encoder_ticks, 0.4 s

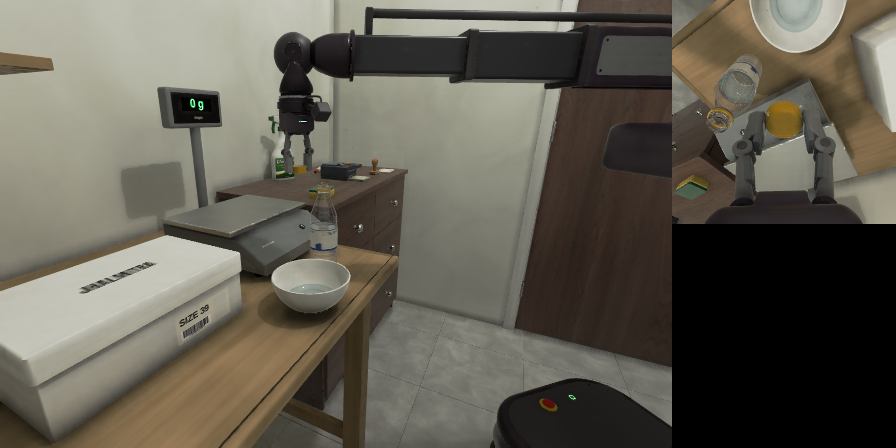R joints -74 175 175 1 -90 -125, 278 797 262, -1 0 -100, -32 95 0, 30. Torso joints 717. Camera -379 932 358, 90 -29 -31, -31 -95 1
1207,175,175,2054,1019,630,30,717

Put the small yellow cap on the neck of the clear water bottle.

1261,157,157,2052,1017,250,0,717
